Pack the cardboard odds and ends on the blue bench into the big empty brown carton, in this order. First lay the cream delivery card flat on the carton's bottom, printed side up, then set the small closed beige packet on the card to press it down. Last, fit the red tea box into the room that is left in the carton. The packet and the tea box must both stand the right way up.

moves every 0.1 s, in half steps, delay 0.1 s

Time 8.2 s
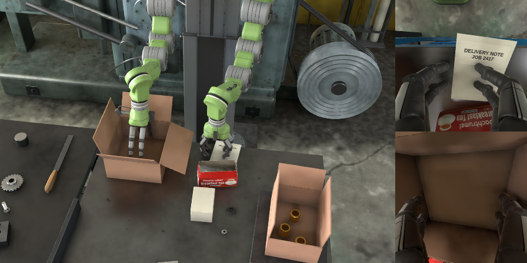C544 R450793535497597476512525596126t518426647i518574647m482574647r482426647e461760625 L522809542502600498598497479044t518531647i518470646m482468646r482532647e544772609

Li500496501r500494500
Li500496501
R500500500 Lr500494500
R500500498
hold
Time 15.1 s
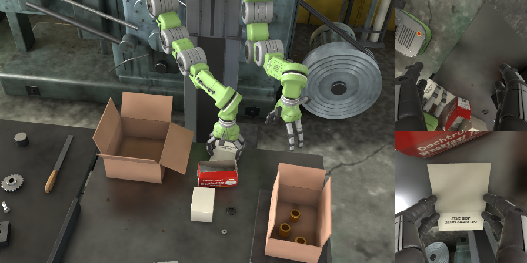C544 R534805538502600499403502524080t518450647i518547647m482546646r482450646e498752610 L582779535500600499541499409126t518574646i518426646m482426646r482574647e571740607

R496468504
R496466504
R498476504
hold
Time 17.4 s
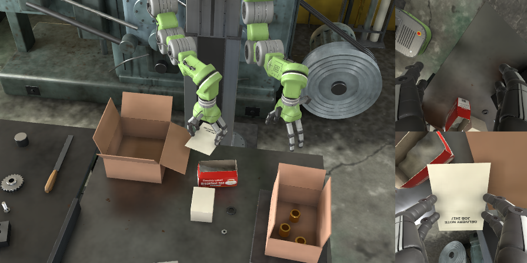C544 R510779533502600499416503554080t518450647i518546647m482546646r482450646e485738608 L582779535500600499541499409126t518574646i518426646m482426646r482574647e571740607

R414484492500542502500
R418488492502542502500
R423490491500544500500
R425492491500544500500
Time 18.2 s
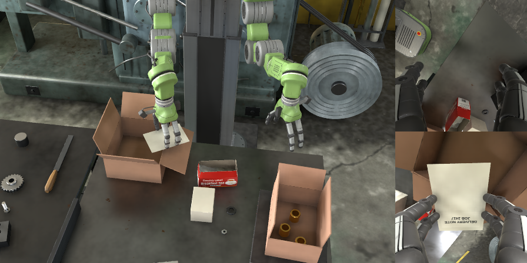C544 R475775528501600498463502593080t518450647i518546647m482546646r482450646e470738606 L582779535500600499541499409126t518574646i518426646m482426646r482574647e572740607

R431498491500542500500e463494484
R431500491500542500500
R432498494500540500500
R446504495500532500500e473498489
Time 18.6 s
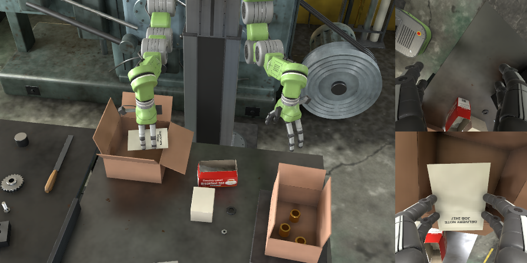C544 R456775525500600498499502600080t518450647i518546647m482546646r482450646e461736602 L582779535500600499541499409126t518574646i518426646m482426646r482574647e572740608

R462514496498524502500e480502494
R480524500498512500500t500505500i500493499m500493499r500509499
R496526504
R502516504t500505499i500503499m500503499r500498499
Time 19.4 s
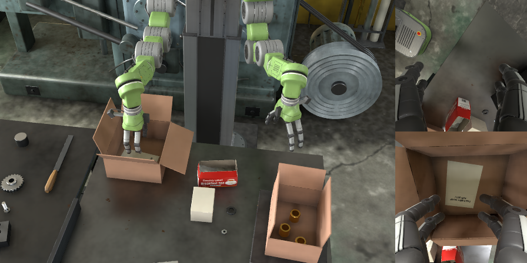C544 R449780524500600498513502599066t518457647i518539646m482539646r482461645e458739602 L582779535500600499541499409126t518574646i518426646m482426646r482574647e572740608

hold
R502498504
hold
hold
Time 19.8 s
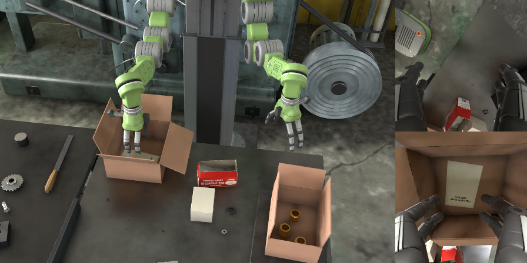C544 R449780524500600498513502599070t518457645i518543646m482543645r482458645e458739602 L582779535500600499541499409126t518574646i518426646m482426646r482574647e572740608

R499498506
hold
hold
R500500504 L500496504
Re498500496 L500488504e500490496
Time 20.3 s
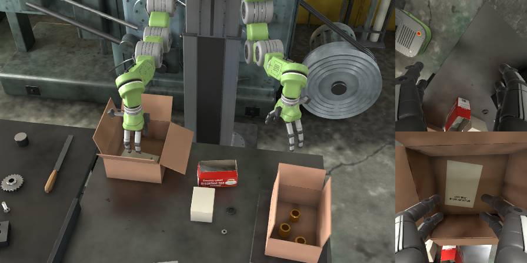C544 R449780524500600498513502599070t518457645i518543646m482543645r482458645e458739602 L582779535500600499541499409126t518574646i518426646m482426646r482574647e572740608

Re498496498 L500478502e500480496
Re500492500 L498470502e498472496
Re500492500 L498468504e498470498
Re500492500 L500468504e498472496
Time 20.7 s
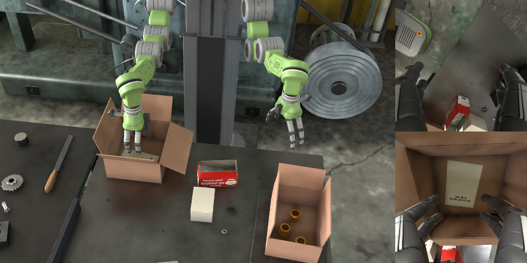C544 R449780524500600498513502599070t518457645i518543646m482543645r482458645e458738603 L582774535500600499541499409126t518574646i518426646m482426646r482574647e571734608

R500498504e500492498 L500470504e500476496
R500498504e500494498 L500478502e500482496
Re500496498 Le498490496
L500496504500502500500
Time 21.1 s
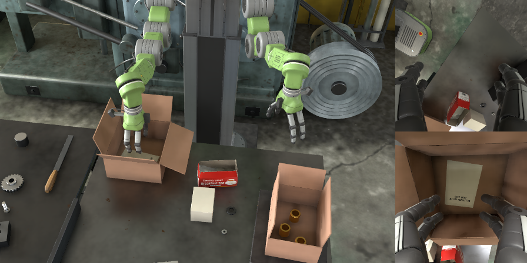C544 R449780524500600498513502599070t518457645i518543646m482543645r482458645e458737603 L582769535500600499541499409126t518574646i518426646m482426646r482574647e572730608

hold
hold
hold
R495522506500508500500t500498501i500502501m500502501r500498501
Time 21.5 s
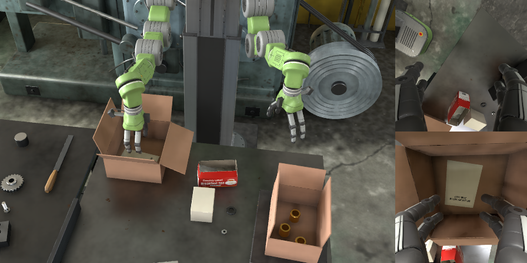C544 R449780524500600498513502599070t518457645i518543646m482543645r482458645e458737603 L582769536500600499540499408126t518574646i518426646m482426646r482574647e572730608

R491548509500514500500t500493501i500508501m500508501r500492501
R489560509500516500500t500490501i500511501m500511501r500489501
R491558509498516500500 L498498502
R493546507498514500500
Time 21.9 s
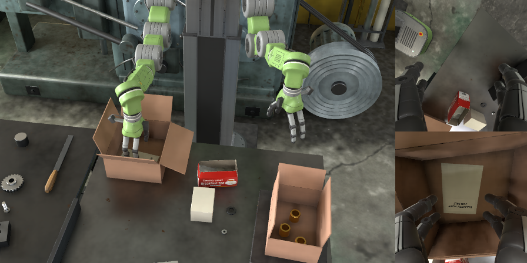C544 R447792525499600498524502597089t518448647i518552647m482552647r482448647e458746604 L582769535500600499540499408126t518574646i518426646m482426646r482574647e572730608

R497532508500510500500t500498500
R497514506500506500500
hold
hold
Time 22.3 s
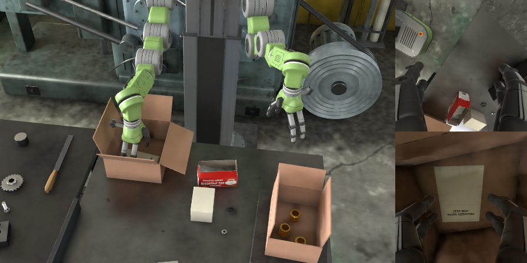C544 R446797526499600498529502596092t518446647i518554647m482554647r482446646e457749605 L582769535500600499540499408126t518574646i518426646m482426646r482574647e571730608

hold
R498514504e498496502
R494528501
R494528501
R498520502
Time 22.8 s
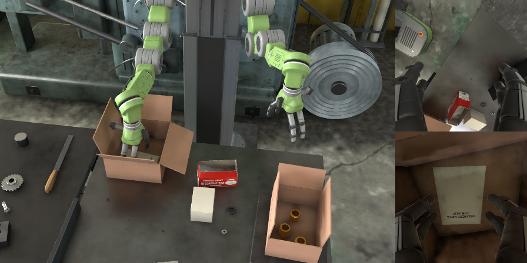C544 R446801525499600498529502596092t518446647i518554647m482554647r482446646e457750605 L582769535500600499540499408126t518574646i518426646m482426646r482574647e571730608

R500514502
R502514502
R502512502
R500506502
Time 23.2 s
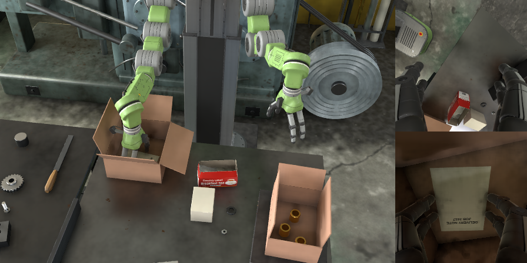C544 R446805525499600498529502596092t518446647i518554647m482554647r482446646e457751605 L582769535500600499540499408126t518574646i518426646m482426646r482574647e571729608

hold
Ri500499500
hold
Rt500506500i500494500m500494500r500505500
Rt500511499i500488499m500489499
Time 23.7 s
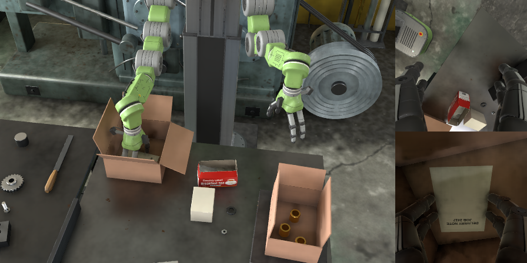C544 R446805525499600498529502596093t518446647i518555646m482554647r482447646e457751605 L582769535500600499540499408126t518574646i518426646m482426646r482574647e571730608

Rm500489499r500506500
Ri500494501m500494501r500506501
R499502506t500495501i500499501m500499501
Rr500506501
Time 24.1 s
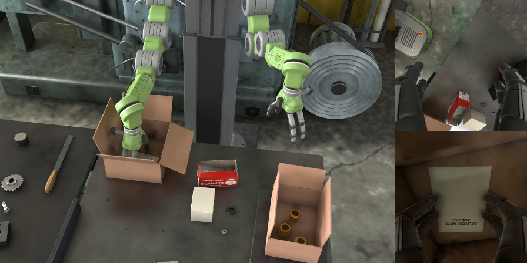C544 R446805525500600498529502596078t518454646i518547646m482547646r482450647e457751605 L582769535500600499540499408126t518574646i518426646m482426646r482574647e571729608

Rt500498500i500496500m500497500r500503500
R501502506t500504500i500492500m500493500r500508500
Rt500505500
Ri500493500
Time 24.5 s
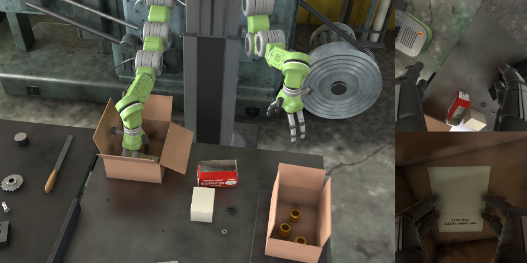C544 R446805525499600498529502596078t518452647i518546646m482546647r482449647e457751605 L582769535500600499540499408126t518574646i518426646m482426646r482574647e571730608

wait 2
R500494504
R500486504500498500500
R502480500500490500500
R502480498500484500500
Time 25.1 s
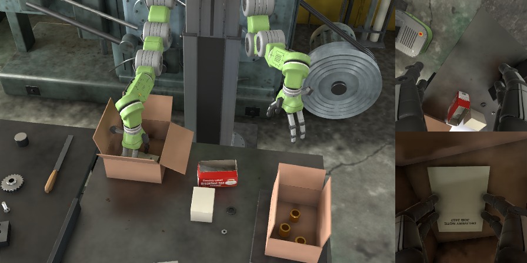C544 R446803525499600498528502596076t518454647i518546647m482545647r482449647e457751605 L582769535500600499540499408126t518574646i518426646m482426646r482574647e571729608

R502482498500482500500
R502488498500482500500
R500492500498488500500
hold
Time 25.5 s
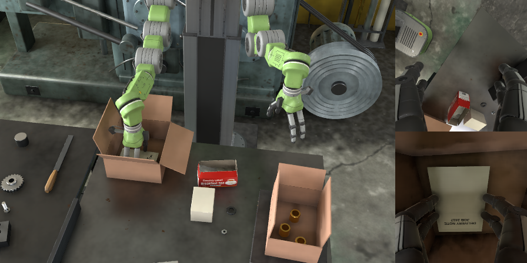C544 R447800523500600498514502599076t518454647i518546647m482545647r482449647e458747604 L582769535500600499540499408126t518574646i518426646m482426646r482574647e571729608

hold
hold
R502506498
R505514492500498500500
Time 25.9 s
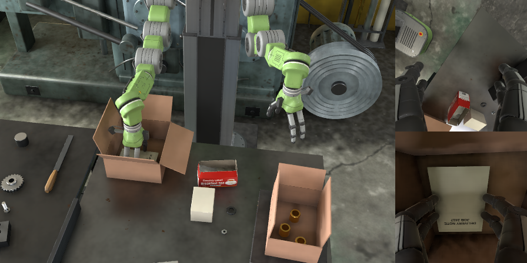C544 R447801523500600498514502599076t518454647i518546647m482545647r482449647e458747604 L582769535500600499540499408126t518574646i518426646m482426646r482574647e571729608

R504516496
R502514500r500509500
R500510502t500498500i500498500m500498500r500506500
R500504504t500494500i500505500m500505500r500500501
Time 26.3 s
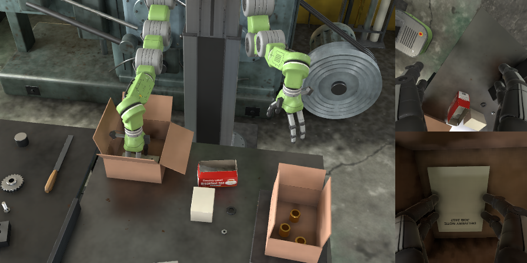C544 R448804522500600498513502599076t518454647i518545647m482545647r482449647e458747603 L582769535500600499540499408126t518574646i518426646m482426646r482574647e571729608

R500498504t500491500i500509500m500510500r500496500
R500496504i500510500m500510500r500495500
hold
Rt500498500i500503500
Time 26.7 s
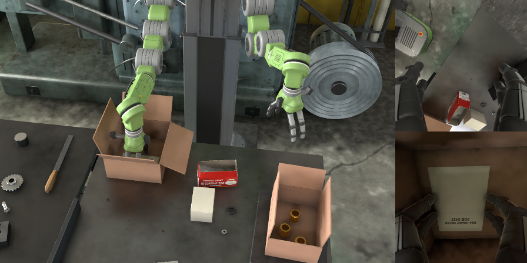C544 R448804522500600498513502599093t518445647i518555647m482555647r482446647e458747603 L582769535500600499540499408126t518574646i518426646m482426646r482574647e571729608

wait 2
Rr500498499
R500494504 L496498500498502500500t500496500i500503500m500504500r500497499
R500476504 L475500486494520495500t500490500i500509500m500509500r500491499
R499454506r500497500 L453500469491540489500t500487500i500512500m500512500r500489499
